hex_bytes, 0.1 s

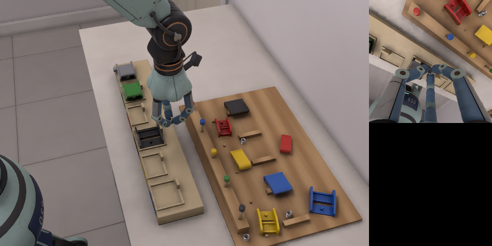R -31 691 669, 1 100 0, 34 0 -94, 8, tips 0 -12 146, 11 6 146, -11 6 146. Base. Camera 794, 0 73 69, 100 0 0

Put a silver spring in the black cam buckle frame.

75D7F68657F87F582EFFF800800800800800800800800800800800800
